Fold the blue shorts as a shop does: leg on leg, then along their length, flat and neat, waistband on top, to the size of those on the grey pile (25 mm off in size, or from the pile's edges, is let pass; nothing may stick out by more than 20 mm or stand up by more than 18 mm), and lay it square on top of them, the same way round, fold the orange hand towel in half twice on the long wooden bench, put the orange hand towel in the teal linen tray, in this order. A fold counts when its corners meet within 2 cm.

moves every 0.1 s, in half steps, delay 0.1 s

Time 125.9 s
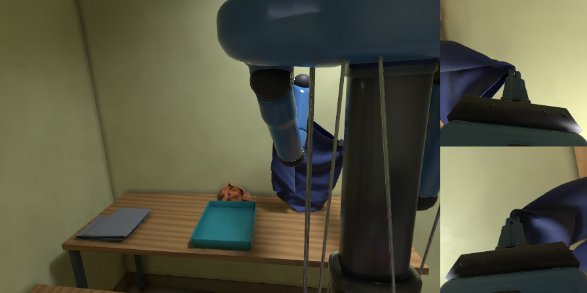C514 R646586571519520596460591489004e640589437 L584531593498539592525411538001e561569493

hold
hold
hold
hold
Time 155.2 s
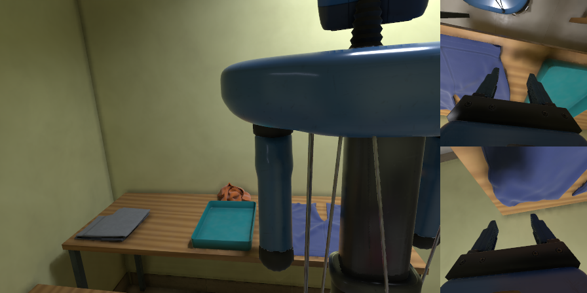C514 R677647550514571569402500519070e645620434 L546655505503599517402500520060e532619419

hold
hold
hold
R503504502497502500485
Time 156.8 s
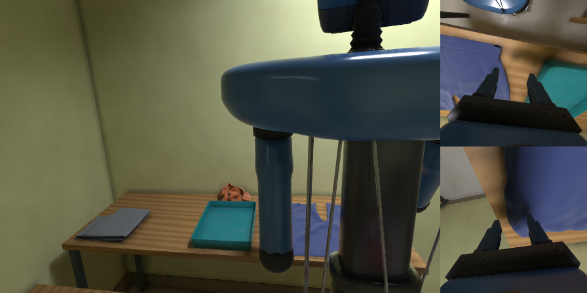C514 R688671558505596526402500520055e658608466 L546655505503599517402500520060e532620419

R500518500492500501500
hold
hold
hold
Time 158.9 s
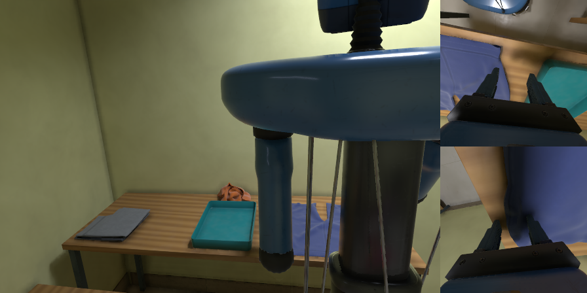C514 R689679558504598521402500520055e660604472 L546655505503599517402500520060e532620419

hold
R498500499500500500475
hold
hold
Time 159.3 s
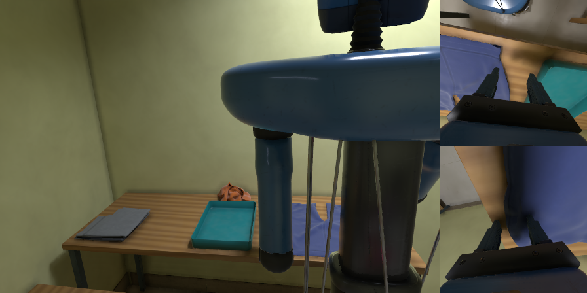C514 R689679558504598521402500520055e660604472 L546655505503599517402500520060e532620419

hold
hold
hold
R502502501
hold
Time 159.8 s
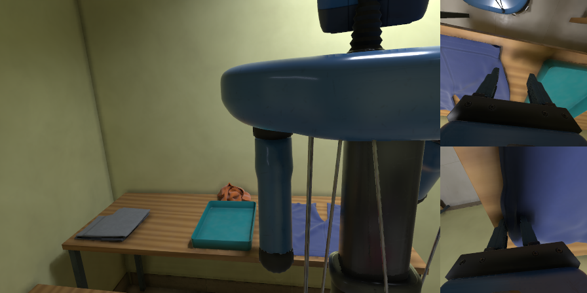C514 R688679558504598521402500520030e660604472 L546655505503599517402500520060e532620419

R500502500
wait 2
R501504498500500500490
R501504498500500500490
R500504500498500499490
hold
R501504498500500500490
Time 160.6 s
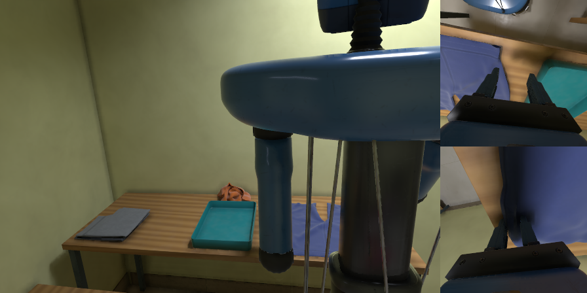C514 R688679558504598521402500520023e660603473 L546655505503599517402500520060e532620419

R503504500500500500490
R503504500500500500490
R501504498500500500494
R501504498498500499494
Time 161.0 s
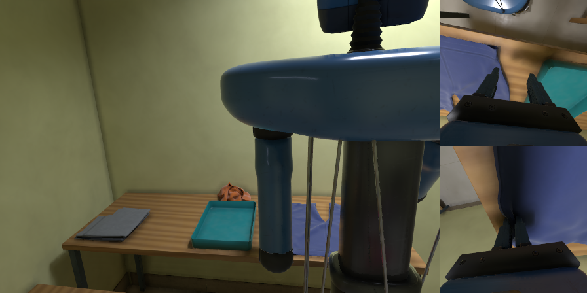C514 R688679558504598521402499520012e660603473 L546655505503599517402500520060e532620419

R501506498498500499494
hold
R501504498
hold
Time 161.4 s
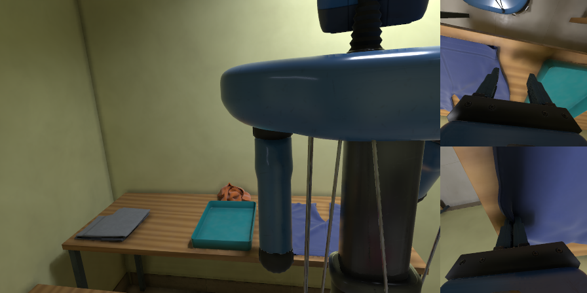C514 R688679558504598520402500520008e660603473 L545655505503599517402500520060e532620419

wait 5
R501506498
hold
hold
R501504498
hold
hold
R501506498
hold
R501504498
hold
hold
hold
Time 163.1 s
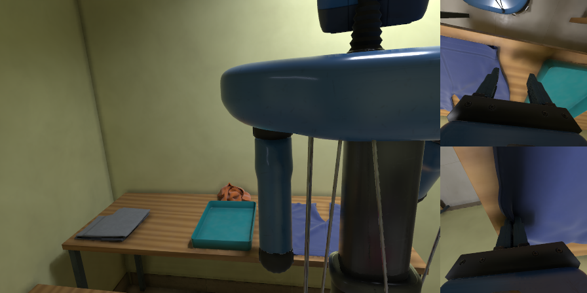C514 R688679558504598520402500520008e660603473 L546655505503599517402500520060e532620419

R501506498
hold
R501504498
hold
hold
R501506498
hold
R501504498
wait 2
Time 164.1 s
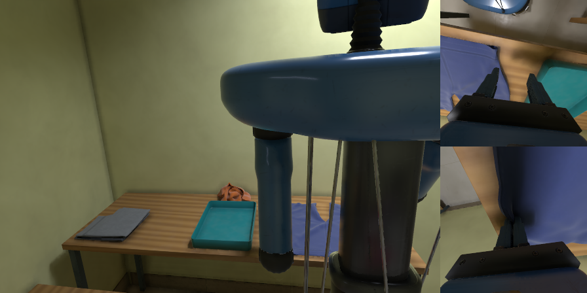C514 R688679558504598520402500520008e660603473 L545655505503599517402500520060e532620419

R501506498
hold
R501504498
hold
hold
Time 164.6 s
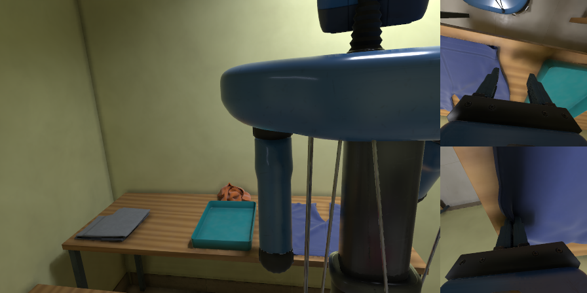C514 R688679558504598520402500520008e660603473 L545655505503599517402500520060e532620419

hold
R501506498
hold
R501504498
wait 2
R501506498
hold
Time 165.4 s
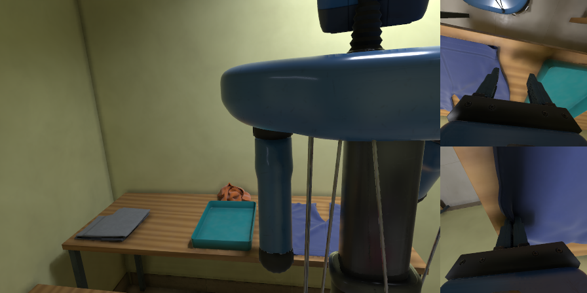C514 R688679558504598520402500520008e660603473 L546655505503599517402500520060e532620419

R501504498
hold
hold
hold
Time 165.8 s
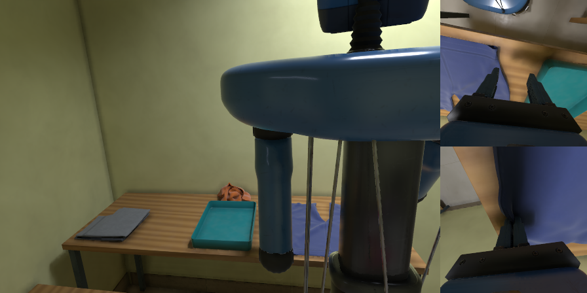C514 R688679558504598520402500520008e660603473 L546655505503599517402500520060e532620419

hold
R500498500
R500494500501500498500
R498486499504500498500
R494474501506500499500
R494462501506500499500
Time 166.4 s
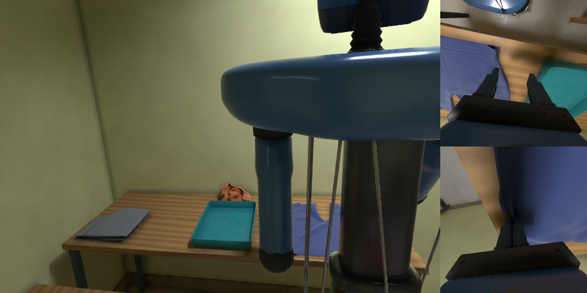C514 R688677558504598522402500520007e659605471 L546655505503599517402500520060e532620419

R494456501507500498500
R494454501507500498500
R493458499506500499500
R493464502506502499490
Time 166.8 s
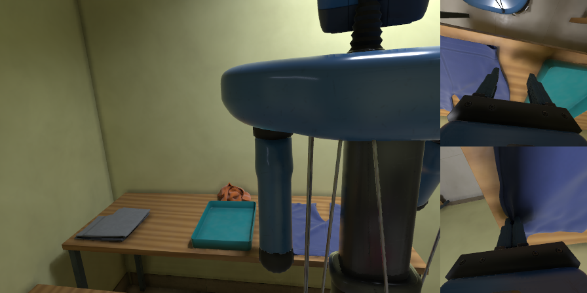C514 R687668558506596526402500520006e657608467 L546655505503599517402500520060e532620419

R494470501506502499500
R494478501504500498500
R497484500
hold
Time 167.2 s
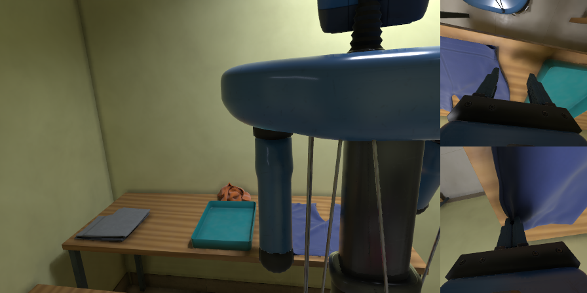C514 R685661558506595530402500520006e656610465 L546655505503599517402500520060e532620419

R500498500
hold
hold
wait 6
R501502498503500500500
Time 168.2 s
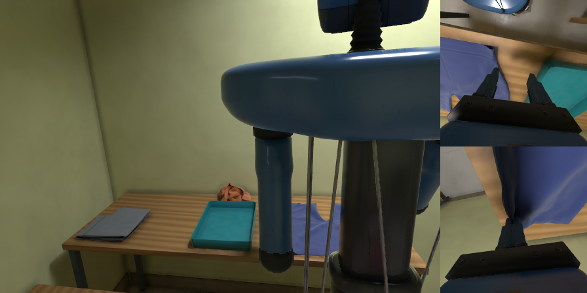C514 R685660558507595530402500520004e656610465 L546655505503599517402500520060e532620419

R503506500507500498500
R503512500512500497500
R504518498517500498500
R506522499522500497500
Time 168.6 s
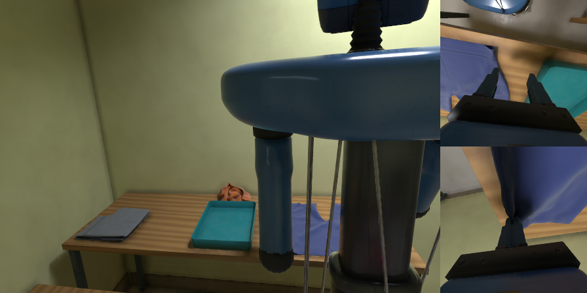C514 R685663558508593536402500520004e655611462 L546655505503599517402500520060e532620419

R507526501524498496500
R509528502522498494500
R510528503518500496500
R512528504
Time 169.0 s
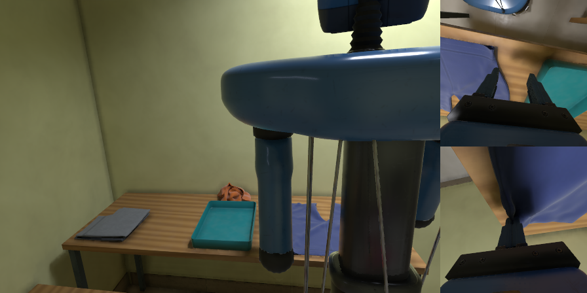C514 R687668558510586551402500519004e654615454 L546655505503599517402500520060e532620419

R513528503497500500500
R513524503494500501500
R512520504494500501500
R510512503
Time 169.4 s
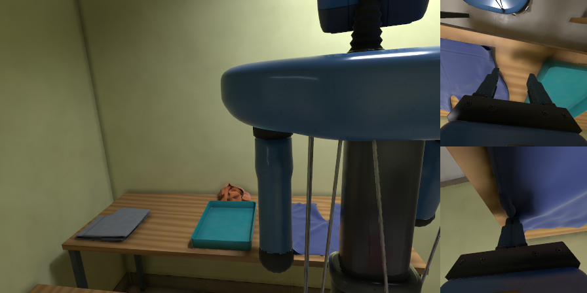C514 R690675559510586550402500519004e655615455 L546655505503599517402500520060e532620419

R506508502
R503504500
hold
hold
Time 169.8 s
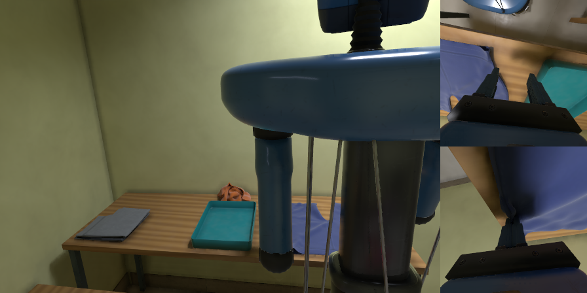C514 R691676560510586550402500519004e656614457 L546655505503599517402500520060e532620419

hold
hold
R500502500500500500526
hold
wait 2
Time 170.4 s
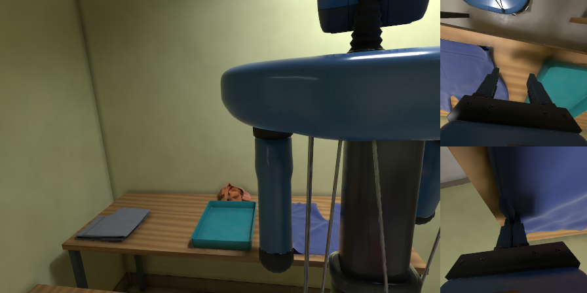C514 R691676559509586549402500519014e656614457 L546655505503599517402500520060e532620419

hold
R500498500
hold
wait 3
R500492500500498500540
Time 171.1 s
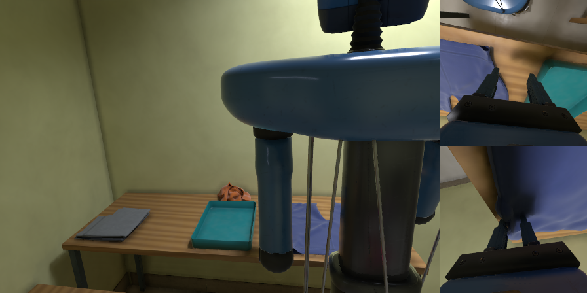C514 R691676560510586549402500519030e656614457 L546655505503599517402500520060e532620419

R501482498501496498500
R501468496502494497500
R501456496502490497500
R505448497502482494500
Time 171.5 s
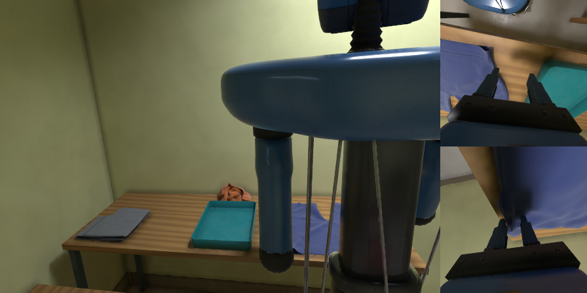C514 R691672559509586551401501517037e656614456 L546655505503599517402500520060e532620419

R510446497506476492500
R510464500511474493500
R509488505515472494500
R511498509515470494500
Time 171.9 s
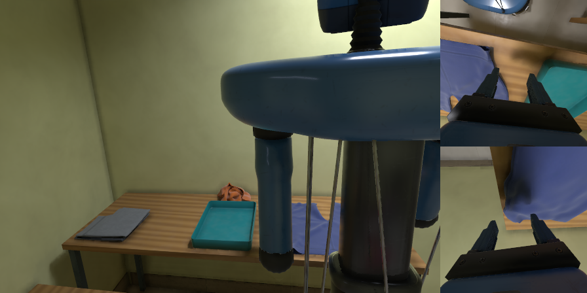C514 R693662559505583556400505500070e656615453 L546655505503599517402500520060e532620419

R514498508515470494500
R514498511517468495500
R515498514517468495500
R518498516515470494500
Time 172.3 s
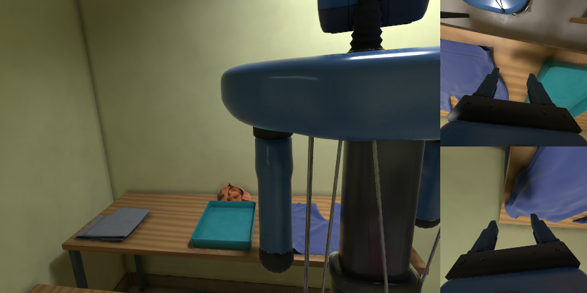C514 R695662561494576565403511478070e660614453 L546655505503599517402500520060e532620419

R520498520515470494500
R520498523517468495500
R523498523517470495500
R521498522515474494500
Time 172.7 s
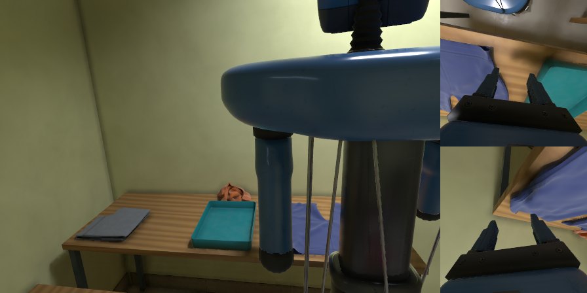C514 R699661565480568571412519457070e667610458 L546655505503599517402500520060e532620419

R515498520512476494500
R510498513508482496500
R508496509504490498500
hold
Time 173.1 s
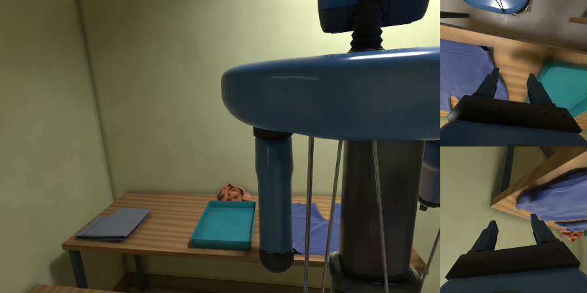C514 R703661570470562572421526445070e675603465 L546655505503599517402500520060e532620419

hold
R498502499500500500500
R500500500
hold
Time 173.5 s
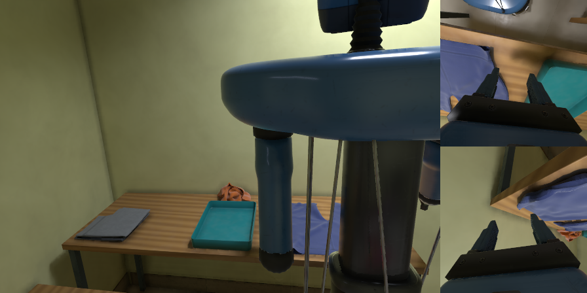C514 R704661570469562572422527443070e676602466 L546655505503599517402500520060e532620419

R498498499500500500480 L500498500500500500495
R496496492 L500496503
R491492483498502499500 L501494506500498500500
R481480470494504498500 L501488508500496500505
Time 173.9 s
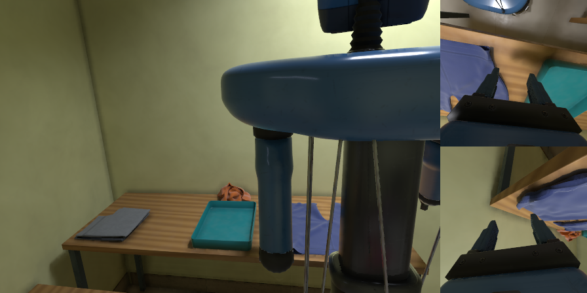C514 R703661569469562572422527443070e675603465 L546654505503599517402500520060e532620420

R468468457491504498500 L502480514503494500500
R461462446490506497500 L501476518503492500500
R456460440488508496500 L500474520501490498500
R454460439488508496500 L500474523501490498500
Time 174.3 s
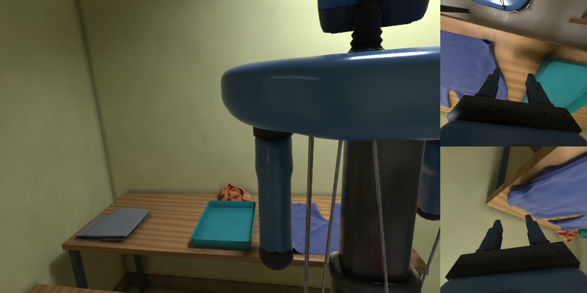C514 R697655560473567569420525445050e666612455 L546651508502598518401500515055e532621424

R454462441487506497500 L501476524502490501500
R454468439487506497500 L501476524502490501500
R451474436485508496500 L500478526503490500500
R445478437485508496500 L499482527503490500500
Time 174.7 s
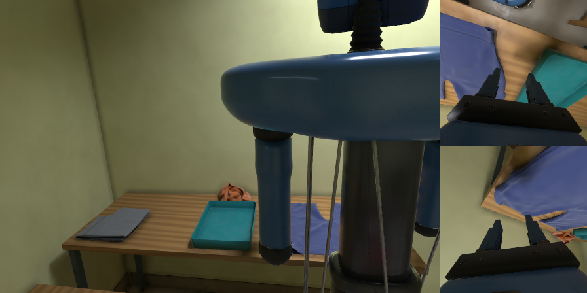C514 R689647549479573565418523447050e656618443 L546646512501598519400499509055e533622431

R441482436487506495500 L499488527501490498500
R438492436485506496500 L498492529501490498500
R436498439487506497500 L497496530503490500500
R434502441487506497500 L498498532503490500500
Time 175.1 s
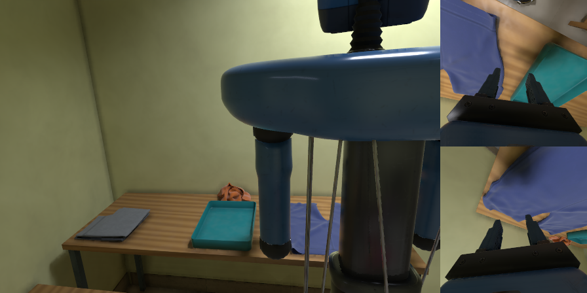C514 R676643534485580558416521450050e648622433 L546642518500598521400500501055e535623438

R436504439486506499500 L498500532501490498500
R436502439486506499500 L498500532502490497500
R434500441487504497500 L497502530502488497500
R433502443487504497500 L497502530501488498500
